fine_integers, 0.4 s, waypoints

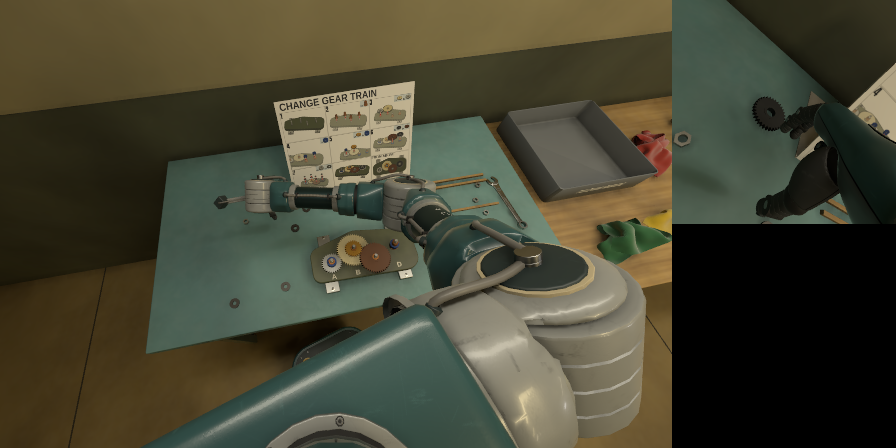R 571 -32 924, -1 -3 -100, 96 -27 0, 82, tips 15 -1 125, 24 95 125, 6 96 125, -10 40 66, -21 39 59. Base. Camera 110 -30 1615, 40 -19 -90, -43 -90 0
57083,-3201,92438,24857,18940,-453,8155,1481,-107,12488,2359,9523,12500,638,9572,12532,-980,4012,6635,-2091,3903,5944,0,0,0

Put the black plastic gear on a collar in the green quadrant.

66177,-3982,90541,24831,19217,-40,8187,1498,-147,12485,2355,9539,12469,636,9486,12532,-987,4058,6665,-2115,3916,5882,-4,-15,0
